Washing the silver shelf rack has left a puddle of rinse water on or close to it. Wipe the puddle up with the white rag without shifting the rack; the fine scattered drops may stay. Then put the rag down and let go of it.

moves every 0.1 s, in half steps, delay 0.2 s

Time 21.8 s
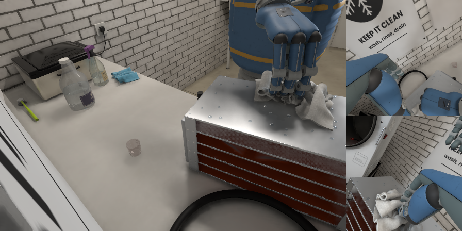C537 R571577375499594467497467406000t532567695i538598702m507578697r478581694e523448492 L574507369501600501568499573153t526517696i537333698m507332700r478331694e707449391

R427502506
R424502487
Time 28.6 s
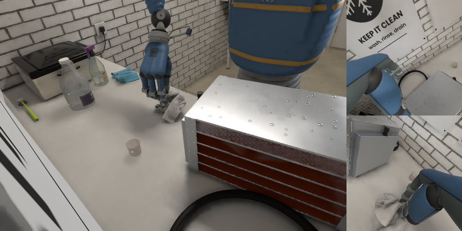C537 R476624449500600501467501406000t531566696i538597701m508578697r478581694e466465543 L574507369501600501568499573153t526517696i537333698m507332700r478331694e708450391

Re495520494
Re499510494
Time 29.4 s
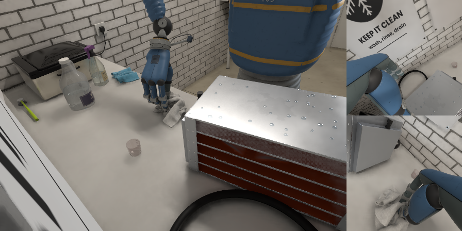C537 R476629449500600500466500406000t531566696i538597701m508578697r478581694e463473543 L574507369501600501568499573153t526517696i537333698m507332700r478331694e708450391

R499498503500500500500t499519492i498481493m500502499r499506501
Rt497490500i499504498m500516501r498523502
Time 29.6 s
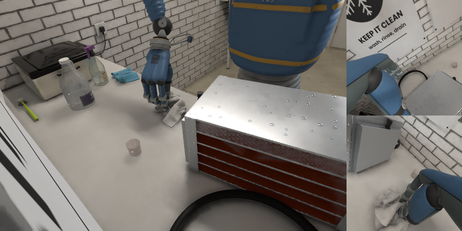C537 R476629449500600500466500406000t531566696i538597701m508578697r478581694e463473543 L574507369501600501568499573153t526517696i537333698m507332700r478331694e708450391

Rt496460503i499524499m499544504r499541502
Rt497457503i500531499m500548503r501542499
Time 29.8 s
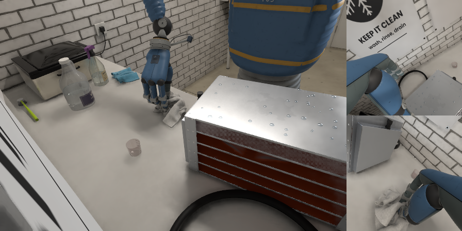C537 R476629449500600500467500406000t530566696i537597701m508579697r478585694e462474543 L574507369501600501568499573153t526517696i537333698m507332700r478331694e708450391

Rt498457500i500529499m500536500r501525498
R502496504t499471497i500514499r501512498
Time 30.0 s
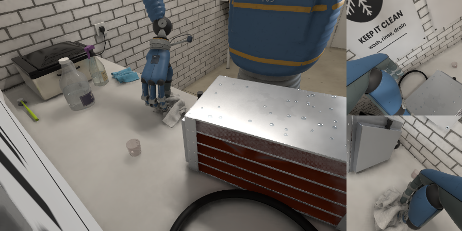C537 R476629449500600500467500406043t527542698i537612700m507609701r477614696e462474543 L574507369501600501568499573153t526517696i537333698m507332700r478331694e708450391

Rt499480497i500504500m500504500
Rt500495499
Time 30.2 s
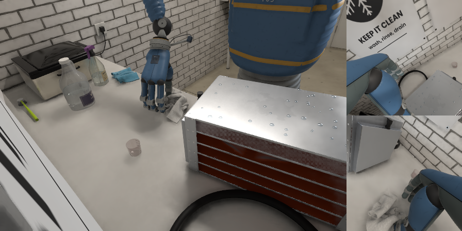C537 R476629449500600500467500406088t527517698i537631700m507631700r478630694e462474543 L574507369501600501568499573153t526517696i537333698m507332700r478331694e708450391

R499486503t500508501
R499468503t500512502
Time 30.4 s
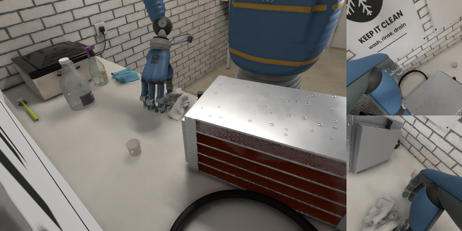C537 R476629449500600500466500406101t526505696i537632700m507633700r478633694e463473543 L574507369501600501568499573153t526517696i537333698m507332700r478331694e708450391

R501450502
R502438504
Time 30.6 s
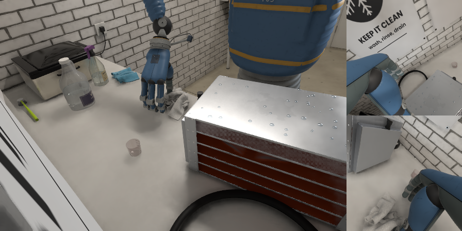C537 R476628449500600500466500406095t526511697i537632700m507632700r478633694e463473543 L574507369501600501568499573153t526517696i537333698m507332700r478331694e708450391

R502424504500500500500t500502500
R501408502
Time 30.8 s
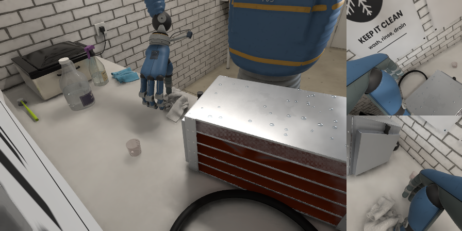C537 R476623449500600499466499406090t526516698i537632700m507632700r478633694e464469544 L574507369501600501568499573153t526517696i537333698m507332700r478331694e708450391

R500396500
R499394503e560400499
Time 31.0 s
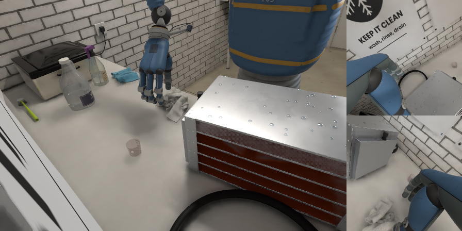C537 R477616449500600499466499406089t526517698i537632700m507632700r478633694e466463545 L574507369501600501568499573153t526517696i537333698m507332700r478331694e708450391

R499406503
R499428503
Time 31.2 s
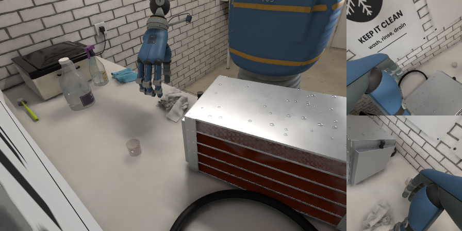C537 R477606449500600498466499406088t526518698i537632700m507632700r478633694e470454547 L574507369501600501568499573153t526517696i537333698m507332700r478331694e708450391

R501456502
hold
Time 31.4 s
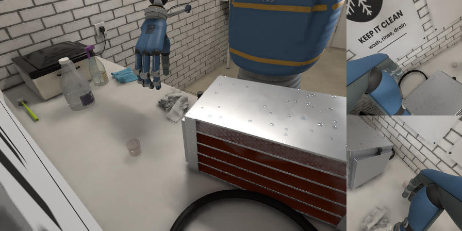C537 R477598449500600499466499406088t526518698i537632700m507632700r478633694e475446549 L574507369501600501568499573153t526517696i537333698m507332700r478331694e708450391

R499494503
hold
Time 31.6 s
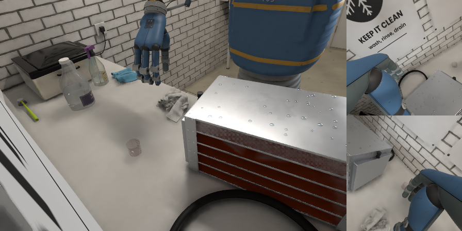C537 R477594449500600499466499406088t526518698i537632700m507632700r478633694e478441549 L574507369501600501568499573153t526517696i537333698m507332700r478331694e707449391

hold
hold
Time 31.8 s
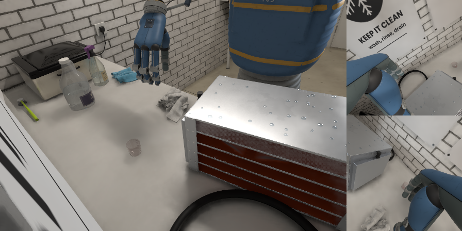C537 R476594449500600500466500406088t526518698i537632700m507632700r478633694e479440548 L574507369501600501568499573153t526517696i537333698m507332700r478331694e707450391

hold
hold
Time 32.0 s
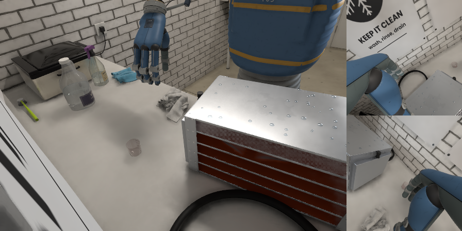C537 R476594449500600500466500406088t526518698i537632700m507632700r478633694e480440548 L574507369501600501568499573153t526517696i537333698m507332700r478331694e707450391

hold
hold
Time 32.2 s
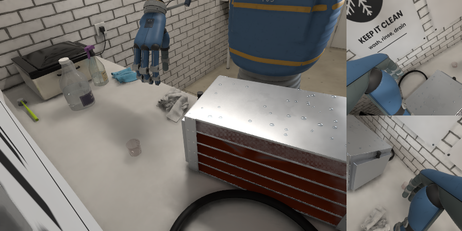C537 R477594449500600500466500406088t526518698i537632700m507632700r478633694e480440548 L574507369501600501568499573153t526517696i537333698m507332700r478331694e708450391

hold
hold
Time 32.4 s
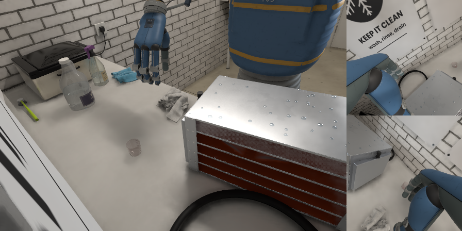C537 R477594449500600500466500406088t526518698i537632700m507632700r478633694e480440548 L574507369501600501568499573153t526517696i537333698m507332700r478331694e708450391

hold
hold
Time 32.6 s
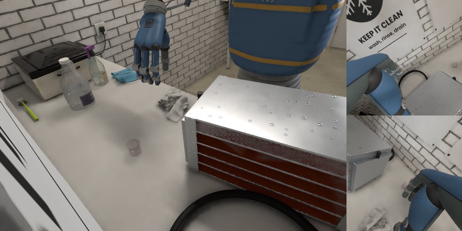C537 R477594449500600500466500406088t526518698i537632700m507632700r478633694e480440548 L574507369501600501568499573153t526517696i537333698m507332700r478331694e708450391

hold
hold
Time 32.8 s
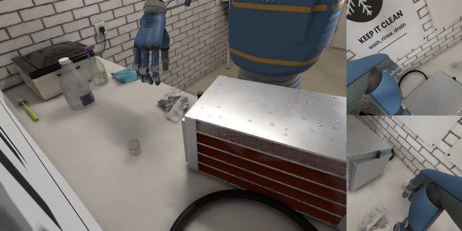C537 R477594449500600500466500406088t526518698i537632700m507632700r478633694e480440548 L574507369501600501568499573153t526517696i537333698m507332700r478331694e708450391

hold
hold
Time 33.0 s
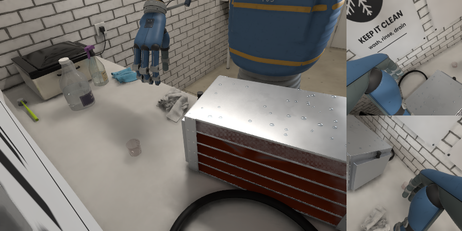C537 R477594449500600500466500406088t526518698i537632700m507632700r478633694e480440548 L574507369501600501568499573153t526517696i537333698m507332700r478331694e708450391

hold
hold
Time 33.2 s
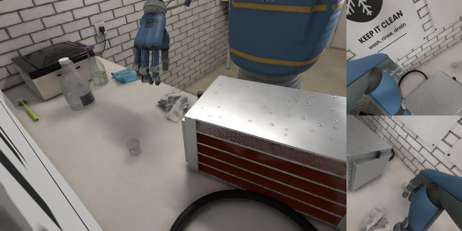C537 R477594449500600500466500406088t526518698i537632700m507632700r478633694e480440548 L574507369501600501568499573153t526517696i537333698m507332700r478331694e708450391

hold
hold
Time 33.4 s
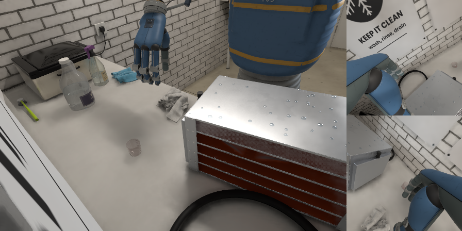C537 R477594449500600500466500406088t526518698i537632700m507632700r478633694e480440548 L574507369501600501568499573153t526517696i537333698m507332700r478331694e708450391

done
